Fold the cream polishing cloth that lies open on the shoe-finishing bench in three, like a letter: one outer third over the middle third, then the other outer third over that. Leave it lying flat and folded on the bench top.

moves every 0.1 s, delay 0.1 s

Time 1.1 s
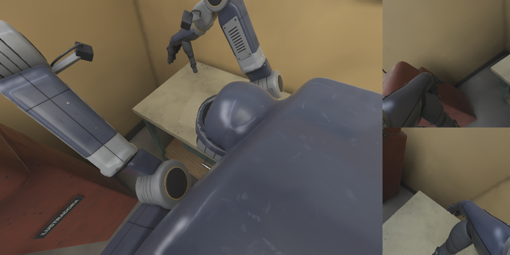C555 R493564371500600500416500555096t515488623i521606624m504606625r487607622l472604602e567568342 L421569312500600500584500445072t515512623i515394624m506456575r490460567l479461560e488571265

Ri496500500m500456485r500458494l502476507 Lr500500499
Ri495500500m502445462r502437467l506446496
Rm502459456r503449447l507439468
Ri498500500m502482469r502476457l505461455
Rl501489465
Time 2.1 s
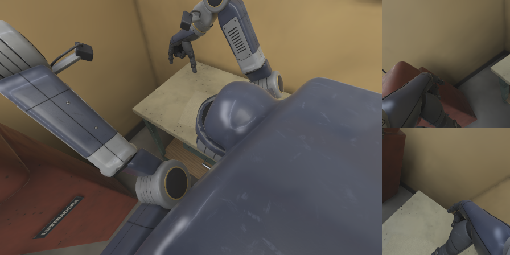C555 R494565372500600499418500557063t515493624i516599625m506544574r490540567l479539561e567568342 L421569312500600500584500445064t515507624i516400625m506456574r490460566l479461560e488571265

R505509503501515500500t500513500i500486500 Lt500489500i500512500
R506511504500517500500t500513500i500487500 L500499498t500489500i500512500
R506512504500517500500t500514500i500488500 Lt500488500i500512500
R507511505501517500500t500507500i500495500r500500499l500500499 Lt500488500i500510500
R507511505501518500500t501516498i501485498m500500497r500500497l500500498e505501495 Li500505500
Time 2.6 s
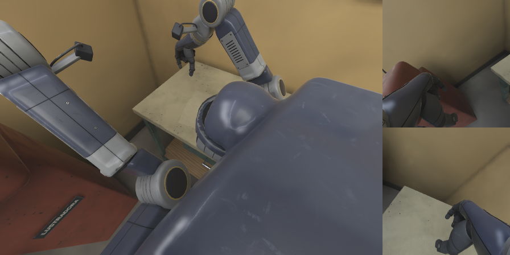C555 R497571375500600500440500580030t515516624i516578625m506544574r490540566l479539560e569571339 L420569312500600500584500445032t515486625i516422625m506456574r490460566l479461560e488571266

R506511504500518500500t500502500i500497500m501500500r500501500l500500499e505500496 Lt500498500i500502500
R506511504500517500500m500500501r500500501 Lt500498500
R506511505500517500500t499496501i499505501l500500501 Lt500497499i500506499r500500499l500500499
R506511505500518500500i499502500 Lt500500499i500501500l501500500
R506511504501518500500 Lt499500500
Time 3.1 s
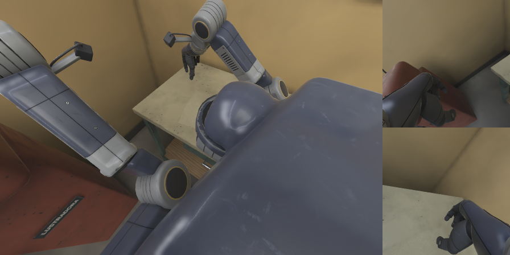C555 R500578378500600500471500596026t515518625i515575625m506544574r490540566l478539559e570572338 L420569312500600500584500445024t515481624i516427625m506457574r490460566l479461559e488571266

R506511504501517500500 Li499498500
R506511504500517500500e498499502
R506511505500518499500
R506511505500518499500 Lt501500500
R506511505500517500500
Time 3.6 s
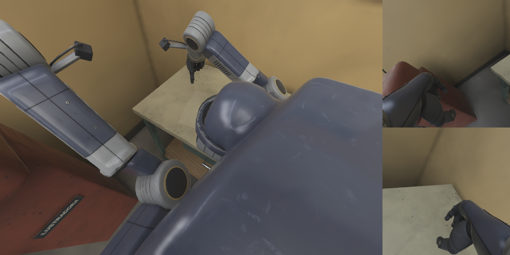C555 R503584381500600500501500600026t515518625i515575625m506544574r490540566l478539560e569572339 L420569312500600500584500445026t514482624i515425625m506457574r490460566l479461560e487571266

R507511504501517500500e498497502
R506511504501517500500e499489503
R506509504500515500500e500488503
R504507503500512500500e500491503
R503504501500507500500e499494502
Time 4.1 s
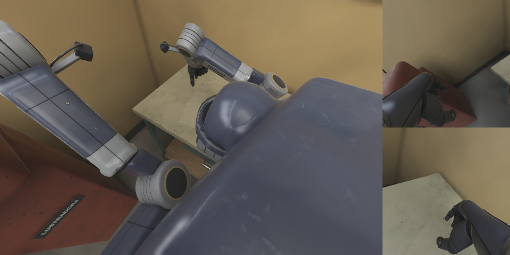C555 R507590384500600500531500595026t515518625i515575625m506544574r490540566l478539560e568570341 L420569312500600500584500445026t515482624i515425625m506457574r490460566l479461560e488571266

hold
hold
hold
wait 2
R500498497 L501499497
hold
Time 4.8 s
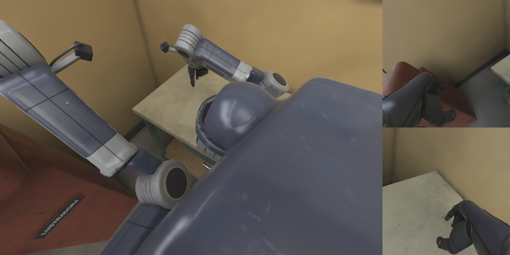C555 R507591385500600500535500594026t515518625i515575625m506544574r490540566l478539560e568568341 L420569312500600500584500445026t515482624i515425625m506457574r490460566l479461560e488571266

hold
hold
Re500497500
Re505483499
Re509471497
Re510465495
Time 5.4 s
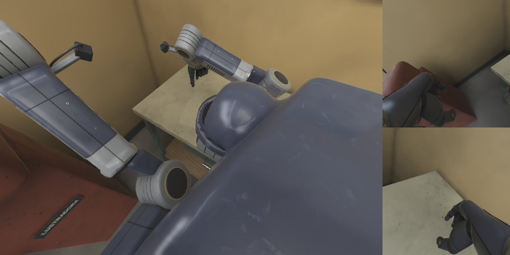C555 R507590384500600500535500594026t515518625i515575625m506544574r490540566l478539560e570561340 L421569311500600500584500445026t515482624i515425625m506457574r490460566l479461560e488570265

Re508462495 Le500499500
Re505462494
Re503463493
Re500461492
Re499472494
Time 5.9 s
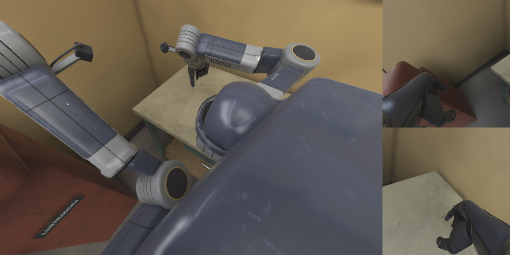C555 R507591384500600500535500594026t515518625i515575625m506544574r490540566l478539560e573545338 L421569311500600500584500445026t515482624i515425625m506457574r490460566l479461560e488571265

hold
hold
R501500499
R500504499
R500510498
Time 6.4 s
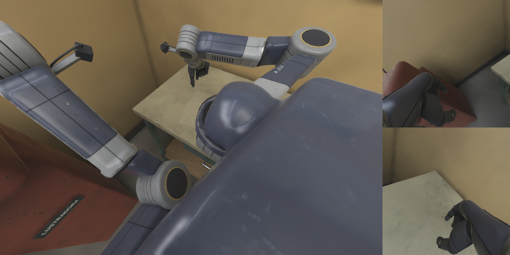C555 R507591385500600500535500594026t515518625i515575625m506544574r490540566l478539560e573538336 L421569311500600500584500445026t515482624i515425625m506457574r490460566l479461560e488571265

R499517497
R499521497e499508503
R499523498
R499523498
R499524497500501500500
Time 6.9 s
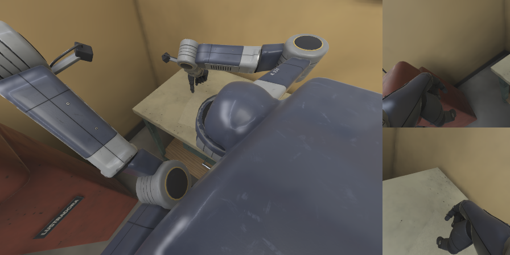C555 R507601384500600500535500594026t515518625i515575625m506544574r490540566l478539560e573542337 L421569311500600500584500445026t515482624i515425625m506457574r490460566l479461560e488571265

R499523497
R499523497e497511504
R499524497e499510503
R500523498e498512503
R500522498e497513503
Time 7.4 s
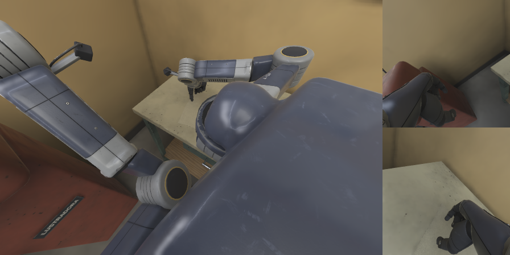C555 R506614383500600500536500593026t515518625i515575625m506544574r490540566l478539560e572549340 L421569311500600500584500445026t515482624i515425625m506457574r490460566l479461560e488571265

R500517498
R500510499
R500506498
Rt501501500
hold
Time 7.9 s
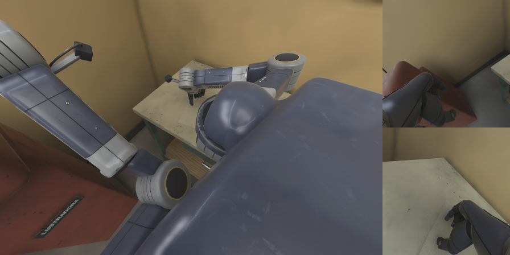C555 R506621384500600500536500593026t514518624i515575625m506544574r490540566l478539560e571553341 L421569311500600500584500445026t515482624i515425625m506457574r490460566l479461560e488571266

hold
Rt502501500
L500499500e490508501
Ri500500501 Le479516502
Rt502503500i501498500r500500499 Le475518502
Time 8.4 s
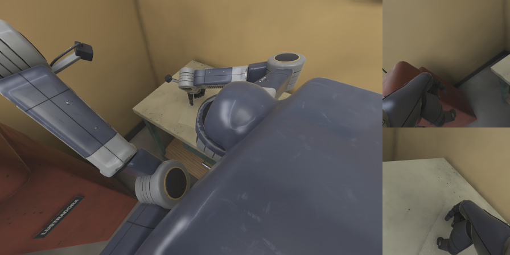C555 R505621384500600500536500593027t514518624i515575625m506544574r490540566l478539560e571553341 L421569312500600500584500445026t515482624i515425625m506457574r490460566l479461560e486572266

Rt501508499i501493499m500500497r500500497l501501498 Le474517501
Le473515500
Ri500496500m500500497r500500497l501500497e501511499 Le479509500
Rt502505500m500500497r500500497l500500498e504529495
Rt502503501i500501501m500500497l500500498e505544491
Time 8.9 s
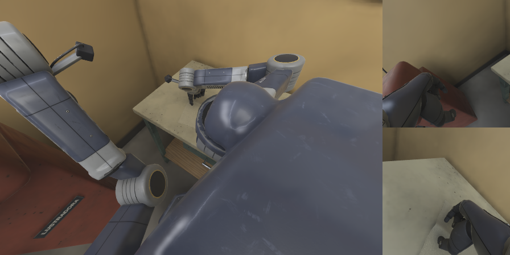C555 R506621384500600500536500593020t514521623i516569624m506544571r490540563l479539557e572558340 L421569312500600500584500445026t515482624i515425625m506457574r490460566l479461560e473581267

Rr500501498e502549489
Rm501500500r500501500e498549488
Rm500500501r500501501l500500501e494548487
Rm500500502r500500502e491546486
R501505500501500499500m500500502l500500502e488544485
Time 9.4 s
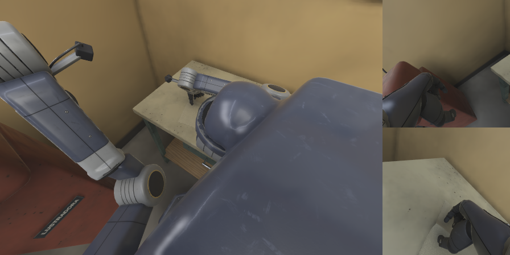C555 R505621384500600500536500593019t514522624i516569625m507544569r490541562l478540556e570583334 L421569312500600500584500445026t515482624i515425625m506457574r490460566l479461560e472581267

Rm500500502r500500502e485543484
Rm500500502e482541484
Rl501500501e480538483
Re478535483
Rm500500501r500500501e476533482
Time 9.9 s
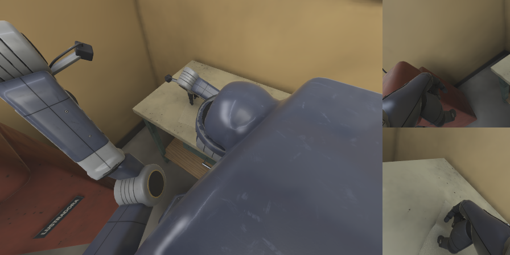C555 R505621384500600500535500594020t514521624i516570625m506543572r490541564l479540558e562599328 L421569312500600500584500445026t515482624i515425625m506457574r490460566l479461560e472581267

Re474531482
Re473528482
Re473525482
R502499499
R501499499500500500500
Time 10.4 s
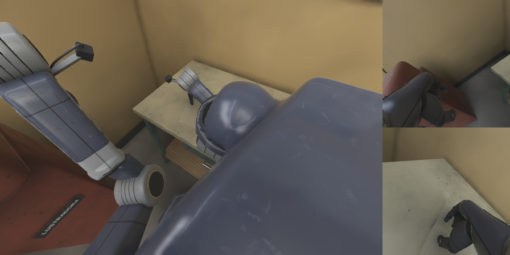C555 R506621384500600501535499594020t515522624i516571625m507543573r490541565l479540558e554609323 L421569312500600500584500445026t515482624i515425625m506457574r490460566l479461560e473581267

hold
hold
hold
Rt500496500i500503500e503497502
hold
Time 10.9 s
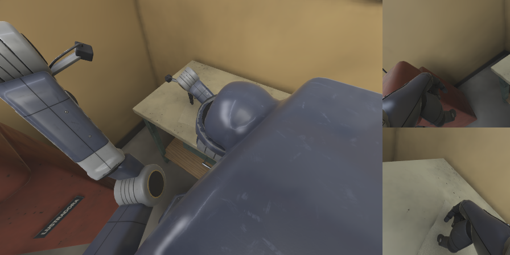C555 R506621384500600501535499594019t515523624i516571625m507543573r490541565l479540558e554609324 L421569312500600500584500445026t515482624i515425625m506457574r490460566l479461560e473581267

Rt500501500i499499500e507493503
hold
hold
Ri500499500
hold
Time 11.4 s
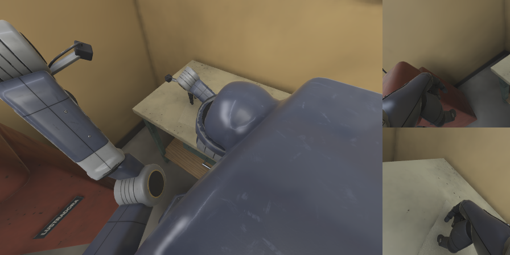C555 R506621384500600500535499594019t515523624i515571625m507543573r490541565l479540558e556607324 L421569312500600500584500445026t515482624i515425625m506457574r490460566l479461560e473581266

hold
Rt500495500i500504500m500500502r500500501l500499501
Rt500494500
Rt500494500
Rt500498500
Ri500501500
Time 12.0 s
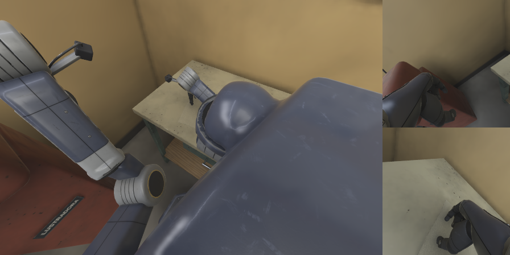C555 R506621384500600500535499594026t515518624i515574625m507543575r490540566l479539559e556607324 L421569312500600500584500445026t515482624i515425625m506457574r490460566l479461560e473581266

R500499499e507492504
Re517480510
Re522471513
Re522467514
Re520465514
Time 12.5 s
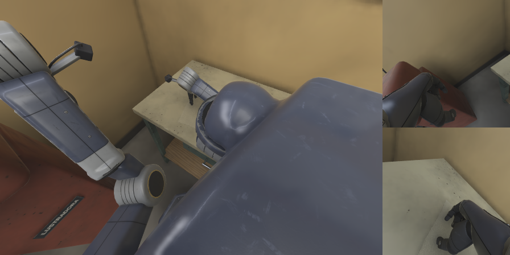C555 R506621384500600501535499594026t515518624i515575625m507543575r490540566l479539559e565596329 L421569311500600500584500445026t515482624i515425625m506457574r490460566l479461560e473581266

Re516462514
Re514460513
Re512458512
R500499498e510457511
Re505456511
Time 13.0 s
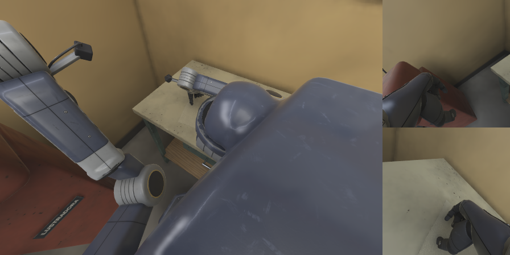C555 R506621384500600501536499593026t515518624i515575625m507543575r490540566l479539559e571578335 L421569311500600500584500445026t515482624i515425625m506457574r490460566l479461560e472581266

Re501454511
Re499456509
Re495456508 Le500500500
Re491455507
Re488455506
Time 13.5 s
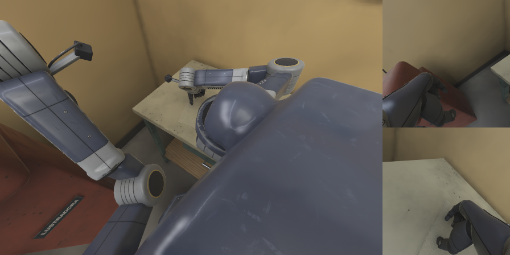C555 R506621383500600501535499594026t515518624i515575625m507543575r490540566l479539559e570548341 L421569311500600500584500445026t515482624i515425625m506457574r490460566l479461560e472581266

Re484456505
Re486467503
hold
hold
hold
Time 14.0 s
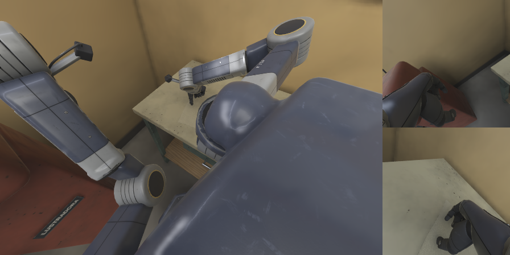C555 R506621383500600501536499593026t515518624i515575625m507543575r490540566l479539559e565534342 L421569311500600500584500445026t515482624i515425625m506457574r490460566l479461560e473581266

hold
R500500499 L500500498
Re498498503 Le501499498
Re498495504 Le502498496
Re498496505 Le502497495
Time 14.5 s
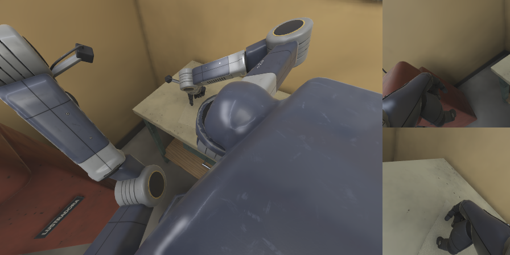C555 R506623384500600500535500594026t515518624i515575625m507543575r490540566l479539559e565536343 L421571311500600499584500445026t515482624i515425625m506457574r490460566l479461560e473583265

Re498497505 Le502497494
Re498496505 Le502496493
Re497495505 Le502496492
Re497495505 Le503495492
Re497495505 Le503494492
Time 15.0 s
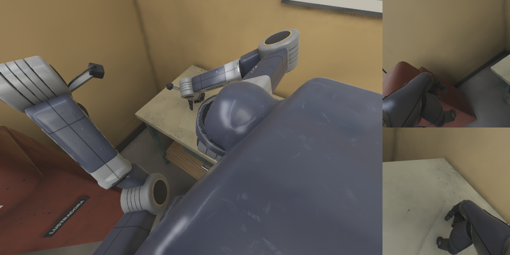C555 R506633384500600500535499594026t515518624i515575625m507543575r490540566l479539559e563543345 L421581311500600500584500445026t515482624i515425625m506457574r490460566l479461560e474590261

Re497495504 Le502494492
Re497496503 Le502494492
Re498496503 Le501495493
R501499499e498497502 Le501496495
Rt500501500e499498501 L500499499e500496497
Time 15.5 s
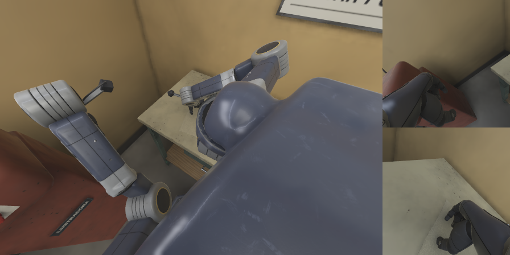C555 R506642384500600500535499594026t515518624i515575625m507543575r490540566l479539559e562549347 L421590311500600500584500445026t515482624i515425625m506457574r490460566l479461560e475596257

Le500497498
R500499499
hold
hold
R502498504
R504498508
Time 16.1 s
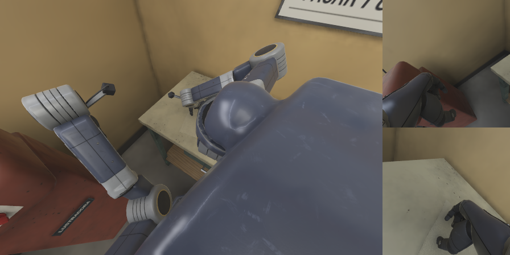C555 R506643384500600500535500594026t515519624i515575625m507543575r490540566l479539559e562550347 L421592311500600500584500445026t515482624i515425625m506457574r490460566l479461560e475597257

R503500505
R500502501
R492502502500499500500
R482502505500497500500t501500500
R470502509500496500500e476505514
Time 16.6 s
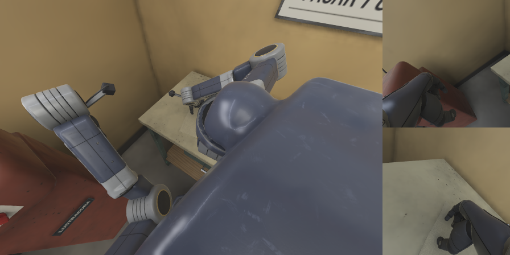C555 R505643387500600500535500594026t514519624i515575625m507543575r490540566l479539559e561551348 L421591312500600500584500445026t515482624i515425625m506457574r490460566l479461560e475597257

R462502511500495500500e470507516 L501501501
R458502512500494500500e469508515 L507505506500504500500
R458502512500494500500e468508514 L516510512500508500500
R458502512501494501500e467508512 L527515520500512500500
R460502511501494501500t503499501 L536519526500515500500
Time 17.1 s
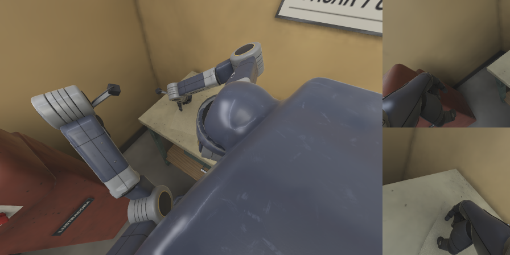C555 R484643394501600500525500597025t514519624i515575625m507543575r490540566l479539559e543553356 L426594316500600499579500438026t515482624i515425625m506457574r490460566l479461560e478599255

R467502508500496500500 L540520528501517500500
R479500506500497500500 L541520527501517500500
R503491502t504500500 L542520524501517500500e510503491
R527481500 L543519523501517500500e510501492
R544480499t500501500 L545518520501517500500
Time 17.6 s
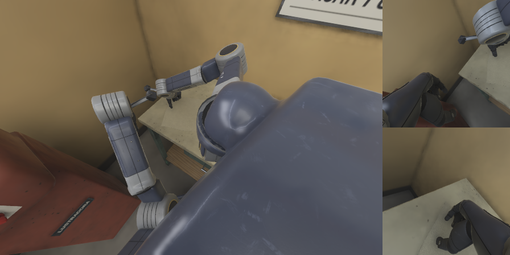C555 R476641398500600500519500598026t517518625i515575625m507543575r490540566l479539559e542552356 L448606331500600500555500417026t515482624i515425625m506457574r490460566l479461560e484602250

R549486498t498500500e541484484 L547517519501516500500
R549490499e540485481 L547517518500516500500
R549493500e537487479 L546517517500517499500
R549496500e535488477 L546516516501516499500
R549497499e533489475 L547515515501516500500
